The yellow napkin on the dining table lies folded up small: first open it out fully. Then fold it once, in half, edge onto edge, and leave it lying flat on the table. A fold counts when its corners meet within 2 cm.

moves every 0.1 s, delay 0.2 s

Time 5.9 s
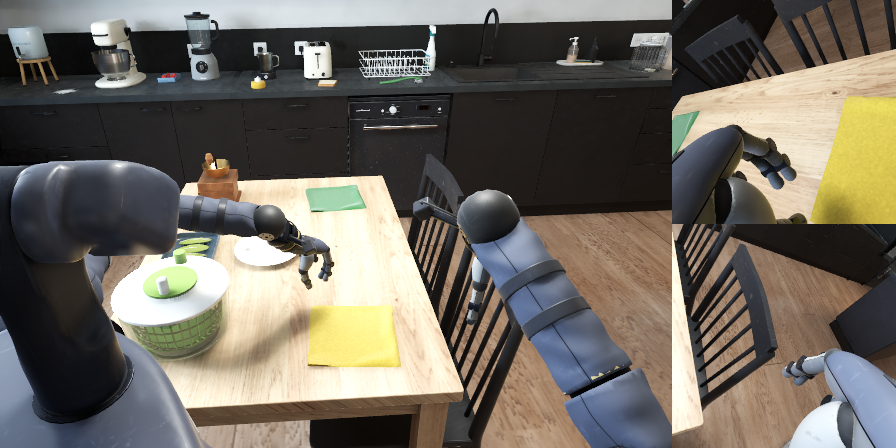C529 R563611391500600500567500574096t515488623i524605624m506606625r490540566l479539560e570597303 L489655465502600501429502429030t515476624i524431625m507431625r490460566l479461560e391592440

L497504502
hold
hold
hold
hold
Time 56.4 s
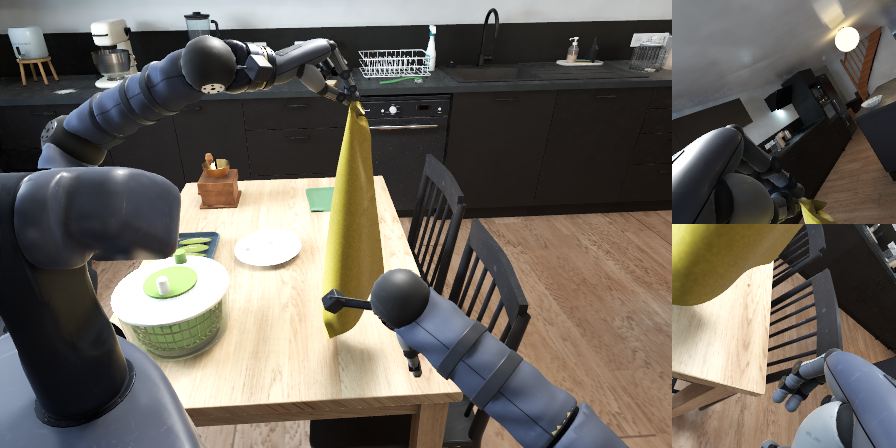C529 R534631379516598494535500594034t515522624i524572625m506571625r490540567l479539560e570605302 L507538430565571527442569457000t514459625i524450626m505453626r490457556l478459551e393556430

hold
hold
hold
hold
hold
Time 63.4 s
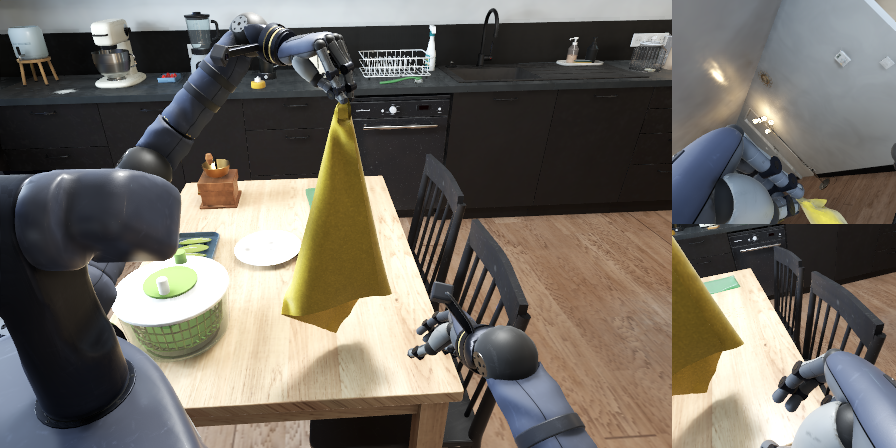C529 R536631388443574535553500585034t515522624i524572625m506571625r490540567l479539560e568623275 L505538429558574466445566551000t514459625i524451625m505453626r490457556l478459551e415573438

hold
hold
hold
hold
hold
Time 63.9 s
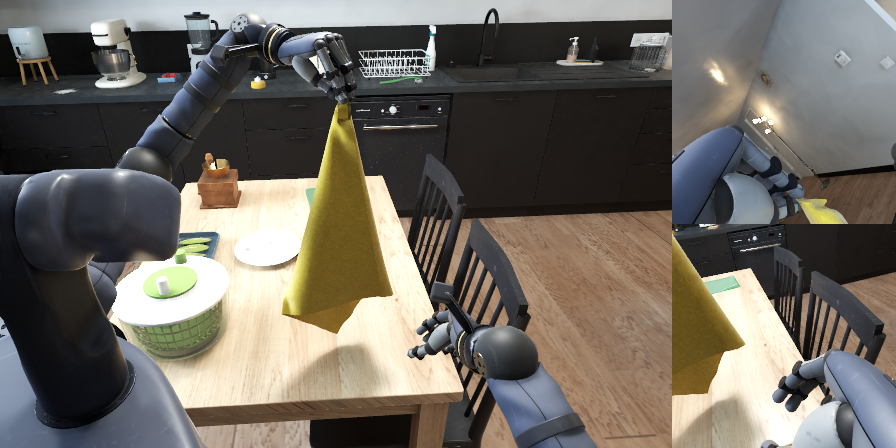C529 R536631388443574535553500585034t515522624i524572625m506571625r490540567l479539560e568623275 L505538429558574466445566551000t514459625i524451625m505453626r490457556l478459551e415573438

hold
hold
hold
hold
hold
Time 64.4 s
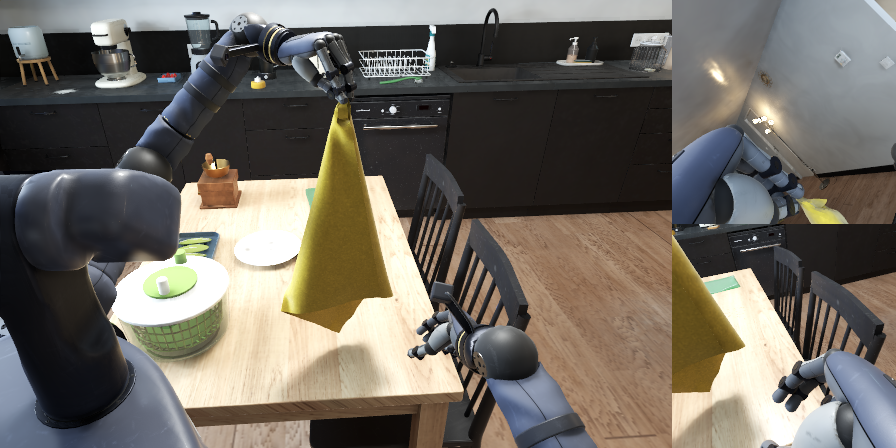C529 R536631388443574535553500585034t515522624i524572625m506571625r490540567l479539560e568623275 L505538429558574466445566551000t514459625i524451625m505453626r490457556l478459551e415573438

hold
hold
hold
hold
hold
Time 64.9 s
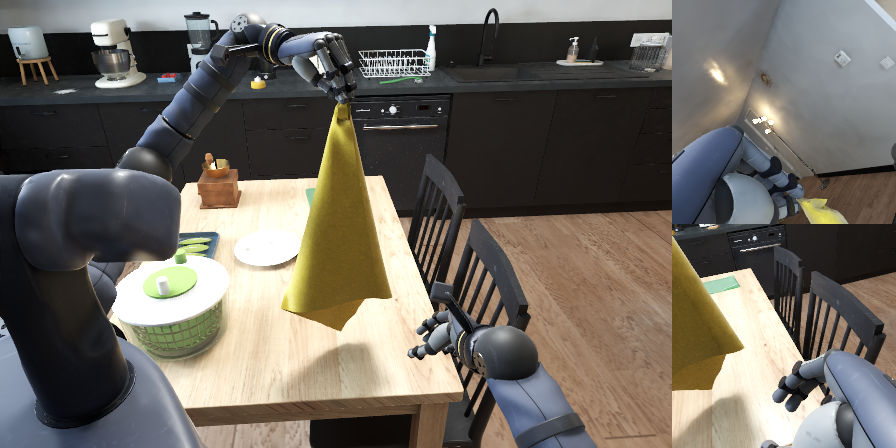C529 R536631388443574535553500585034t515522624i524572625m506571625r490540567l479539560e568623275 L505538429558574466445566551000t514459625i524451625m505453626r490457556l478459551e415573438

R505506492500497500500 L500509497500502501500
R509513485500494500500 L500517493500503501500
R510516484500493500500 L501522490500503500500e491514505
R507515486500494500500 L501522488501503500500
R504514489500495500500 L500523486502502500500
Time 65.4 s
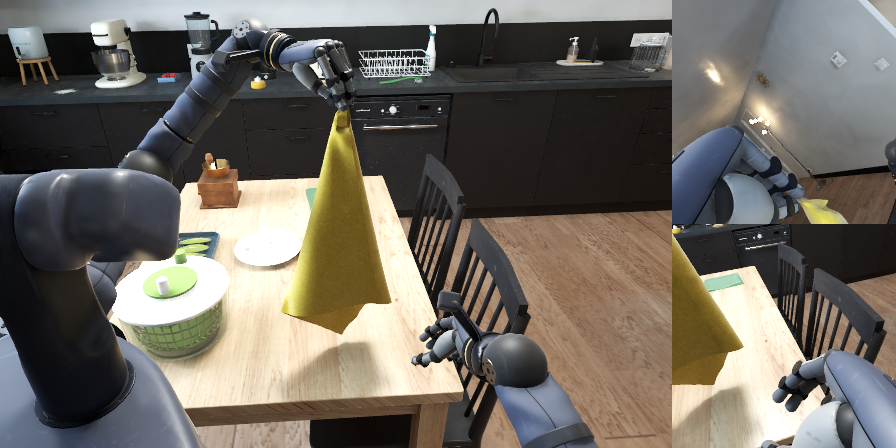C529 R538634384442575533549500587034t515522624i524572625m506571625r490540567l479539560e568623271 L505542428557575465446566553000t514459625i524451625m505453626r490457556l478459551e414576439

R503513491500496500500 L500523485502502500500
R503512492500496500500 L501522484502502500500
R502511493500496500500 L502520482502502500500
R501510494500496500500 L502519481502502500500
R500509496500497500500 L501519481502502500500e492507501
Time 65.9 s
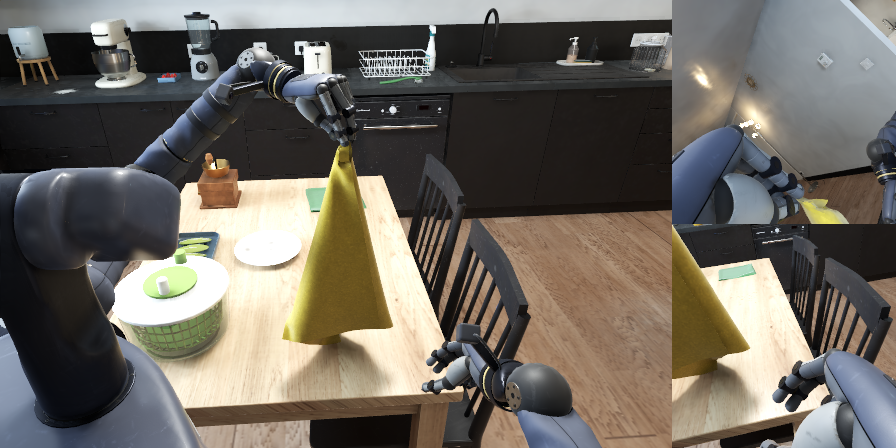C529 R540641378439575527541500591034t515522624i524572625m506571625r490540567l479539560e566623264 L506554421556576465448564557000t514459625i524451625m505453626r490457556l478459551e410583441

R500507497500497500500 L501519480501502500500
R500506498500497500500 L501516480501502500500
R500503499 L501510488
hold
L500500500
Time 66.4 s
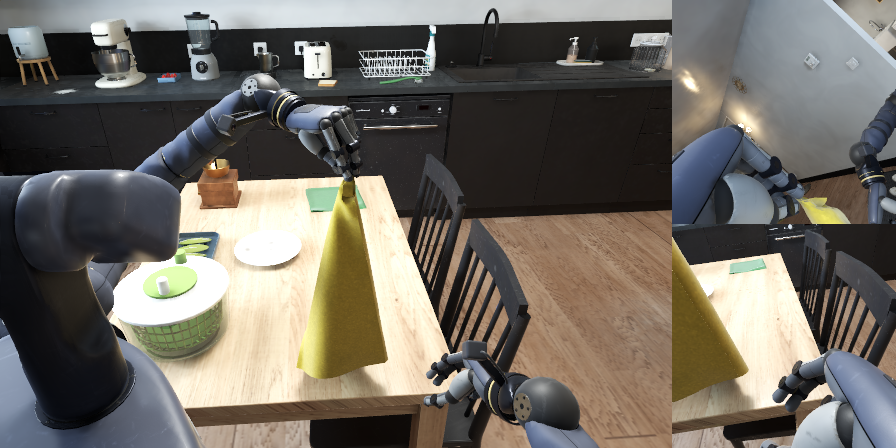C529 R540646376438574524535500594034t515522624i524572625m506571625r490540567l479539560e565625263 L507564410554577466450562560000t514459625i524451625m505453626r490457556l478459551e407588441

hold
hold
hold
hold
hold
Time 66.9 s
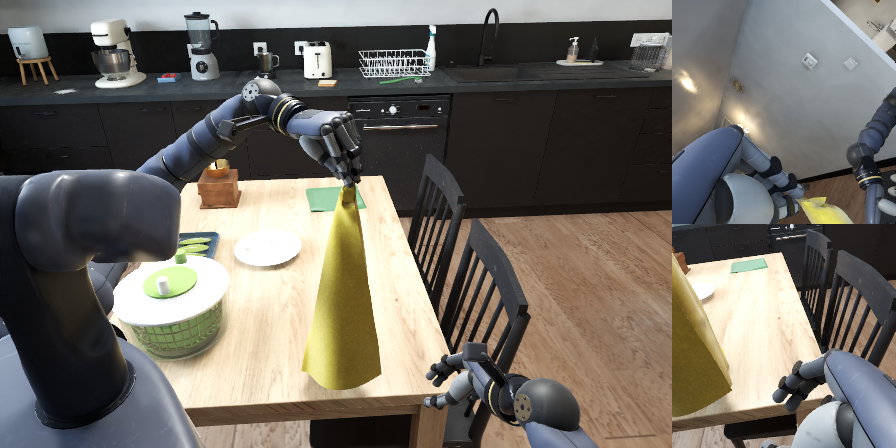C529 R540646376438574523535500594034t515522624i524572625m506571625r490540567l479539560e565625263 L507565409554577466450562561000t514459625i524451625m505453626r490457556l478459551e407588441

hold
hold
hold
hold
hold
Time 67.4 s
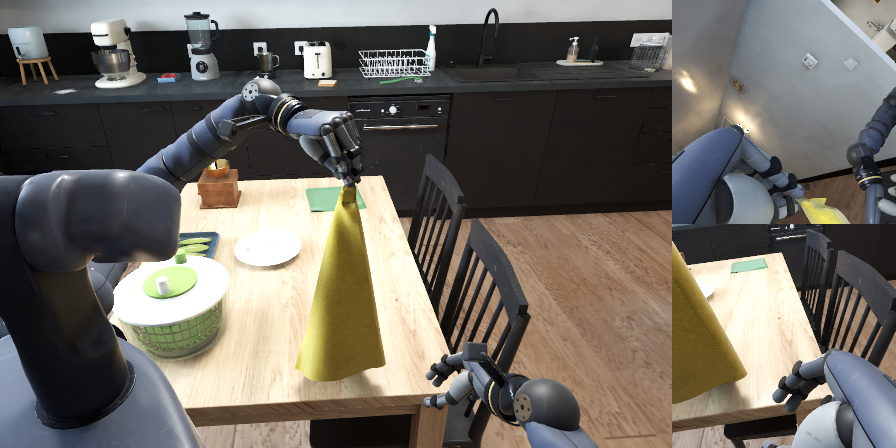C529 R540646376438574523535500594034t515522624i524572625m506571625r490540567l479539560e565625263 L507565409554577466450562561000t514459625i524451625m505453626r490457556l478459551e407588441

hold
hold
hold
hold
hold
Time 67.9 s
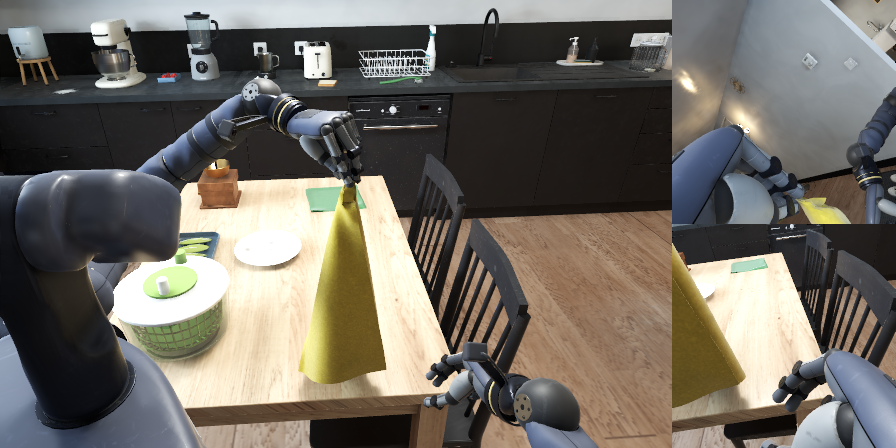C529 R540646376438574523535500594034t515522624i524572625m506571625r490540567l479539560e565625263 L507565409554577466450562561000t514459625i524451625m505453626r490457556l478459551e407588441

hold
hold
hold
hold
hold
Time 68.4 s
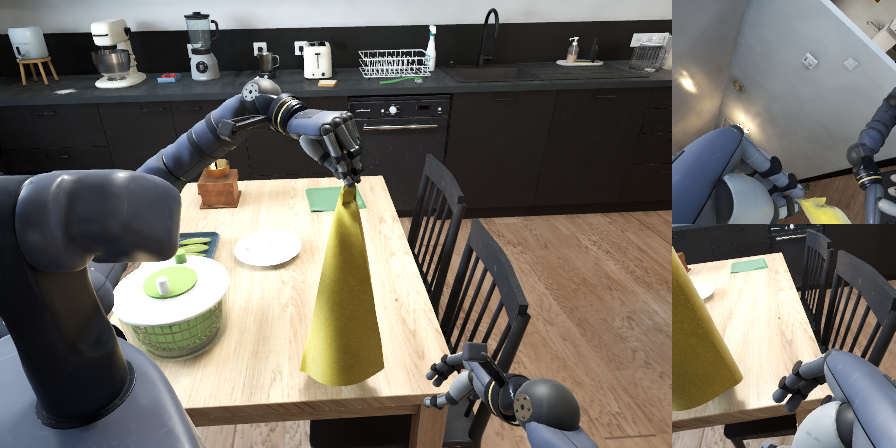C529 R540646376438574523535500594034t515522624i524572625m506571625r490540567l479539560e565625263 L507565409554577466450562561000t514459625i524451625m505453626r490457556l478459551e407588441

hold
hold
hold
hold
hold
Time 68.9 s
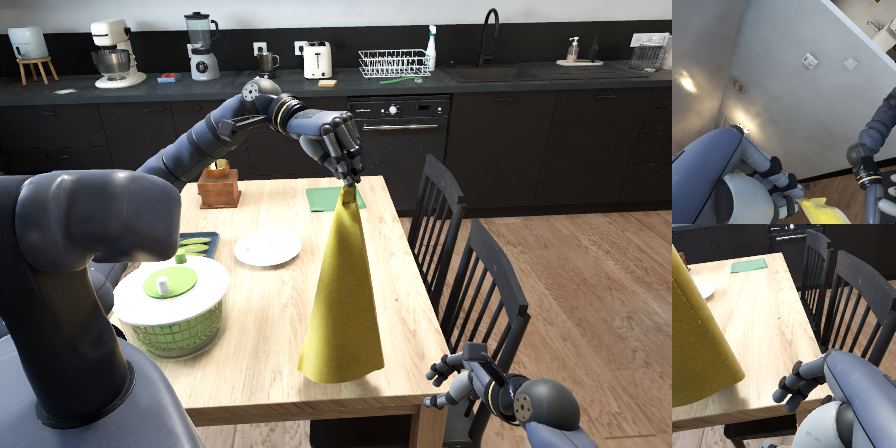C529 R540646376438574523535500594034t515522624i524572625m506571625r490540567l479539560e565625263 L507565409554577466450562561000t514459625i524451625m505453626r490457556l478459551e407588441

hold
R502503514499493500500
R502507528498487501500
R495510534498484501500
R488512531498485500500
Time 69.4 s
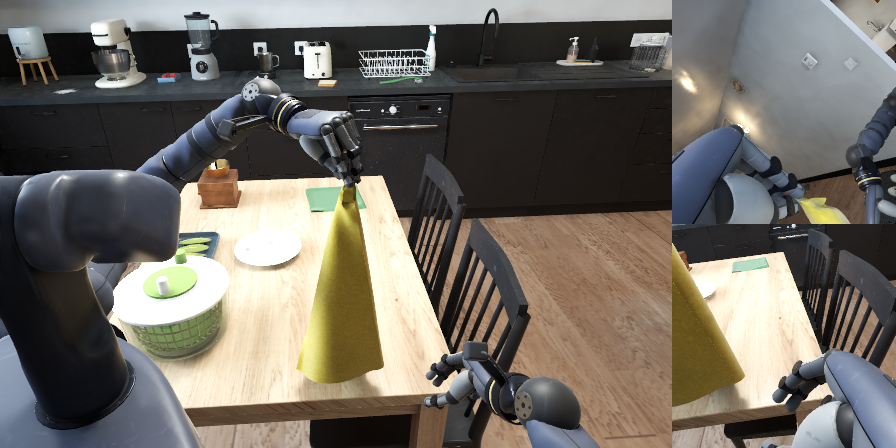C529 R541647378437575521531500595034t515522624i524572625m506571625r490540567l479539560e566626266 L507565409554577466450562561000t514459625i524451625m505453626r490457556l478459551e407588441

R483511525499489500500
R481510519499493500500
R483509513
R486506509
R492503504
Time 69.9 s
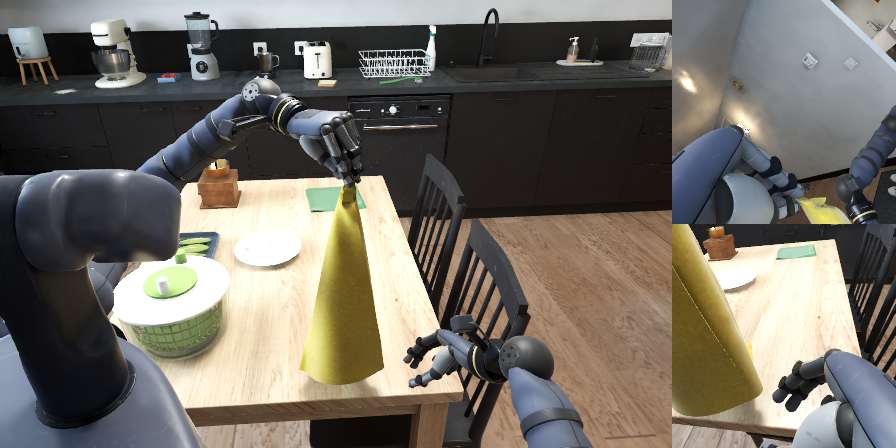C529 R534652392433574503508504600034t515522624i524572625m506571625r490540567l479539560e565633288 L507565409554577466450562561000t514459625i524451625m505453626r490457556l478459551e407588441

R497501501
hold
hold
hold
hold
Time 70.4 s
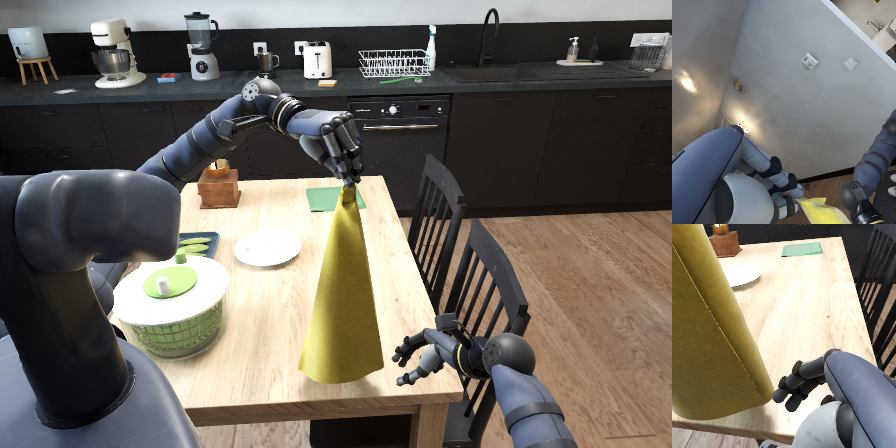C529 R530654394433574503508504600034t515522624i524572625m506571625r490540567l479539560e564634291 L507565409554577466450562561000t514459625i524451625m505453626r490457556l478459551e407588441

hold
hold
hold
hold
hold
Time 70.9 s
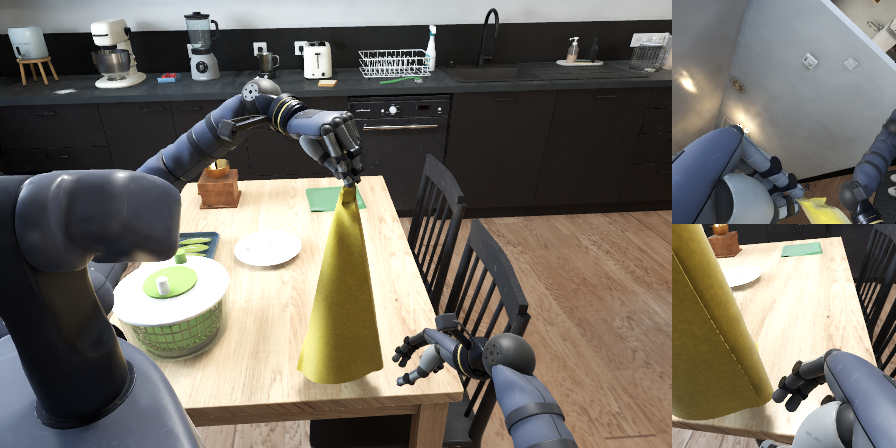C529 R530654394433574503508504600034t515522624i524572625m506571625r490540567l479539560e564634290 L507565409554577466450562561000t514459625i524451625m505453626r490457556l478459551e407588441

hold
hold
hold
hold
hold
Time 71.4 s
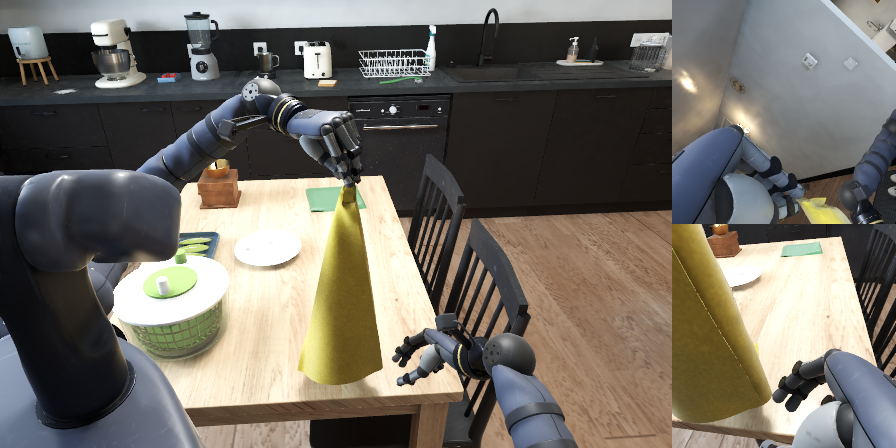C529 R530654394433574503508504600034t515522624i524572625m506571625r490540567l479539560e564634290 L507565409554577466450562561000t514459625i524451625m505453626r490457556l478459551e407588441

hold
hold
hold
hold
hold
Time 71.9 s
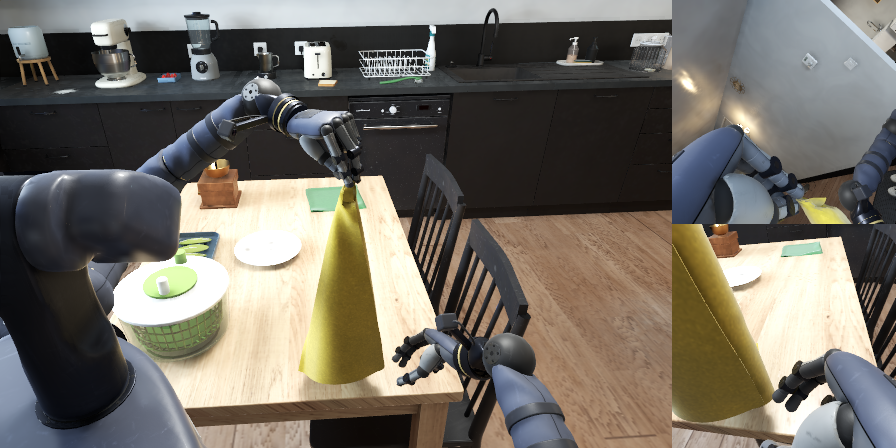C529 R530654394433574503508504600034t515522624i524572625m506571625r490540567l479539560e564634290 L507565409554577466450562561000t514459625i524451625m505453626r490457556l478459551e407588441

hold
hold
hold
hold
R497500502
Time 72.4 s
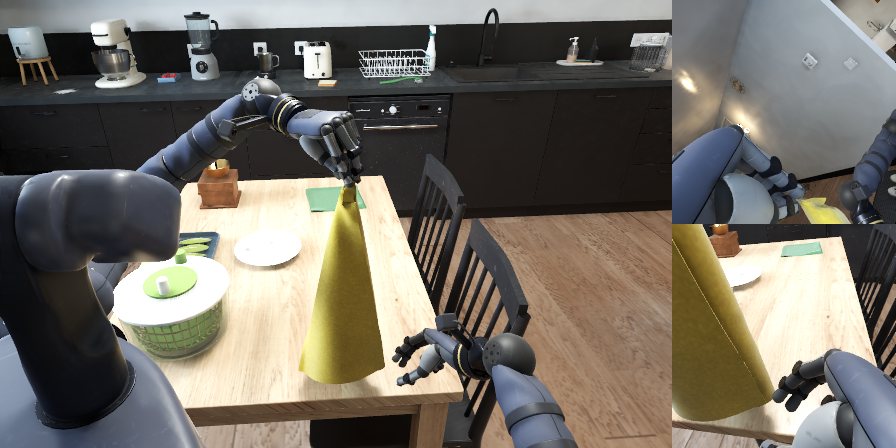C529 R530654394433574503508504600034t515522624i524572625m506571625r490540567l479539560e564634290 L507565409554577466450562561000t514459625i524451625m505453626r490457556l478459551e407588441

R493501505
R492501506
R493500507
R494500507
R494500507
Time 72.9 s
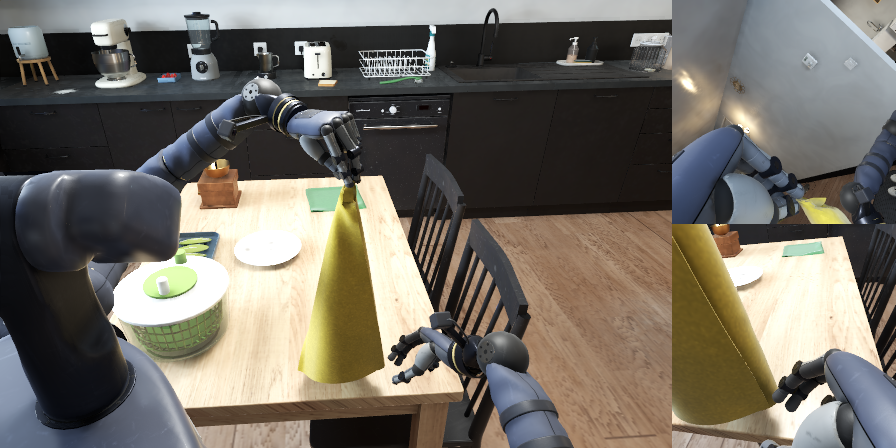C529 R528655396433574503508504600034t515522624i524572625m506571625r490540567l479539560e564634292 L507565409554577466450562561000t514459625i524451625m505453626r490457556l478459551e407588441

hold
hold
hold
hold
hold
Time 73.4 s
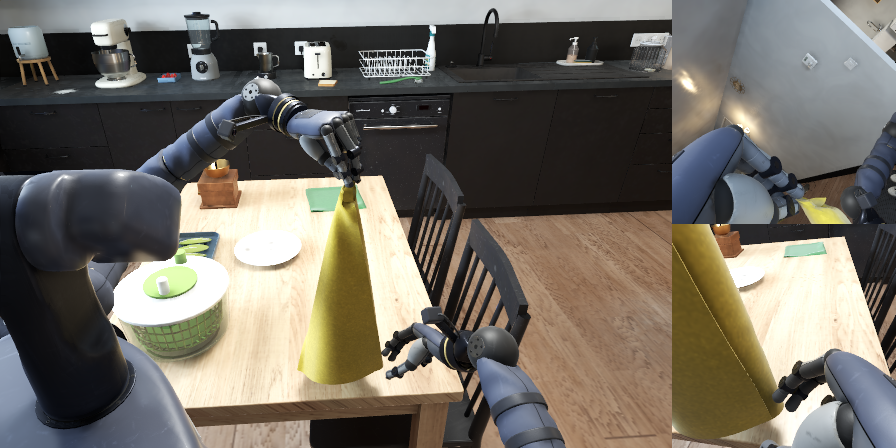C529 R526655399433574503508504600034t515522624i524572625m506571625r490540567l479539560e563635295 L507565409554577466450562561000t514459625i524451625m505453626r490457556l478459551e407588441

hold
R495500499
R489501498
R487501497
R488501497
